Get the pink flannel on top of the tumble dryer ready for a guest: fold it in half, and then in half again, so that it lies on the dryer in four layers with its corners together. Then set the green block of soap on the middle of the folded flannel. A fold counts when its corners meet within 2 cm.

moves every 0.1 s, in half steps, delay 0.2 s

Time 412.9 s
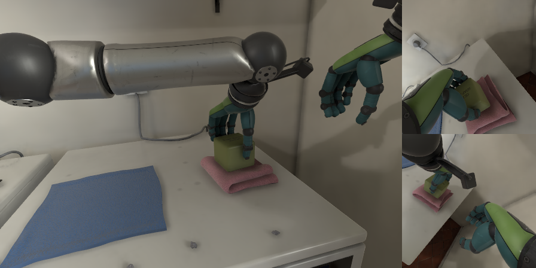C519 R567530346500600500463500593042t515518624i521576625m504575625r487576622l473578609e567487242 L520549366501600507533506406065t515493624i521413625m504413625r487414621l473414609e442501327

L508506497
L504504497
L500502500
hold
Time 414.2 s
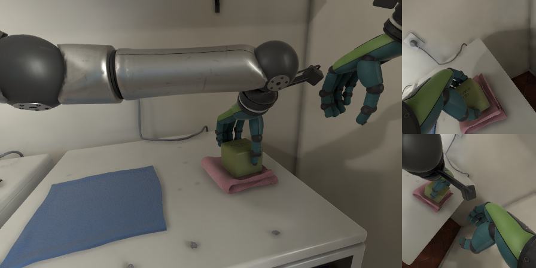C519 R567530346500600500463500593042t515518624i521576625m504575625r487576622l473578609e567487242 L524552365501600507533506406065t515493624i521413625m504413625r487414621l473414609e447502324

L500500500
hold
L495494502
L490490502
L488496503
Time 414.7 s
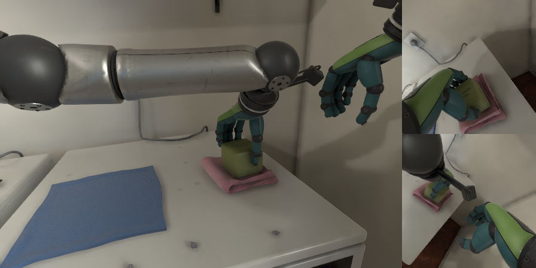C519 R567530346500600500463500593042t515518624i521576625m504575625r487576622l473578609e567487242 L524552365501600507534506406065t515493624i521413625m504413625r487414621l473414609e447502324

L490502502
L494508504
L497508501
L498506499
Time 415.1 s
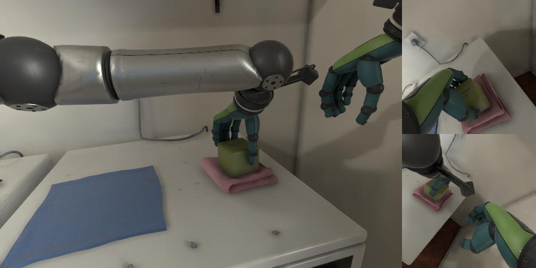C519 R567530346500600500463500593042t515518624i521576625m504575625r487576622l473578609e567487242 L522552365501600507534506406065t515493624i521413625m504413625r487414621l473414609e445502325

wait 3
Lt499488500i500506500m501503500r500502500
Lt500501500i500501500m500501500r500501500l500500501
Li500499500m500499500r500499500l500499500
Lt500501500i500498500m500498500r500498500l500498500
